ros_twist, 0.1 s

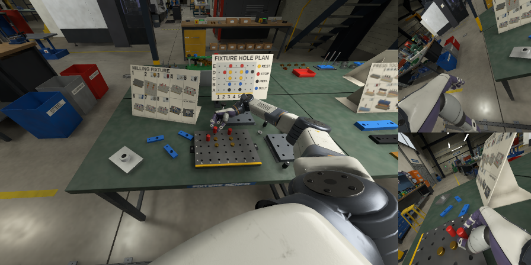R 519 -343 924, -49 70 -52, 82 57 0, 7, tips 15 31 124, 16 61 125, 7 45 64, -10 42 56, -22 42 51. L 412 464 1136, 0 0 -100, -100 0 0, 96, tips 15 12 123, 21 -106 124, 4 -106 125, -13 -107 122, -28 -104 102. Base. Head -28 47. Camera 121 -37 1416, 61 -32 -73, -47 -88 0

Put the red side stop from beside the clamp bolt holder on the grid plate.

right_twist: {linear: {x: 0.000, y: 0.000, z: -0.036}, angular: {x: 0.00, y: 0.00, z: 0.00}}
right_gripper: {position: 0.000}
right_thumb: {thumb_x: 0.000, thumb_y: 0.000, thumb_z: 0.000}
right_index: {index_x: 0.000, index_y: 0.000, index_z: 0.000}
right_middle: {middle_x: 0.000, middle_y: 0.000, middle_z: 0.000}
right_ring: {ring_x: 0.000, ring_y: 0.000, ring_z: 0.000}
right_little: {little_x: 0.000, little_y: 0.000, little_z: 0.000}
left_twist: {linear: {x: 0.000, y: 0.000, z: 0.000}, angular: {x: 0.00, y: 0.00, z: 0.00}}
left_gripper: {position: 0.096}
left_thumb: {thumb_x: 0.000, thumb_y: 0.000, thumb_z: 0.000}
left_index: {index_x: 0.000, index_y: 0.000, index_z: 0.000}
left_middle: {middle_x: 0.000, middle_y: 0.000, middle_z: 0.000}
left_ring: {ring_x: 0.000, ring_y: 0.000, ring_z: 0.000}
left_little: {little_x: 0.000, little_y: 0.000, little_z: 0.000}
cmd_vel: {linear: {x: 0.000, y: 0.000}, angular: {z: 0.00}}
head: {pan: 0.00, tilt: 0.00}
